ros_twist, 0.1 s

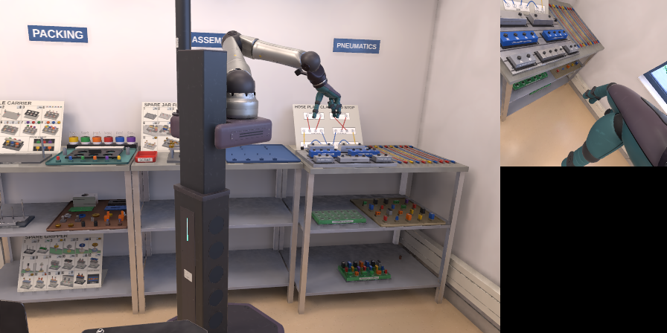R 460 -89 294, 0 0 -100, 98 -21 0, 96, tips 15 -12 123, 24 106 124, 6 106 126, -10 40 66, -22 39 59. Base. Camera -831 -993 472, 67 70 -25, 72 -69 3

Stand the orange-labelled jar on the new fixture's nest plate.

twist: {linear: {x: 0.000, y: 0.000, z: 0.000}, angular: {x: 0.00, y: 0.00, z: 0.00}}
gripper: {position: 0.096}
thumb: {thumb_x: 0.000, thumb_y: 0.000, thumb_z: 0.000}
index: {index_x: 0.000, index_y: 0.000, index_z: 0.000}
middle: {middle_x: 0.000, middle_y: 0.000, middle_z: 0.000}
ring: {ring_x: 0.000, ring_y: 0.000, ring_z: 0.000}
little: {little_x: 0.000, little_y: 0.000, little_z: 0.000}
cmd_vel: {linear: {x: -0.009, y: -0.004}, angular: {z: -0.04}}
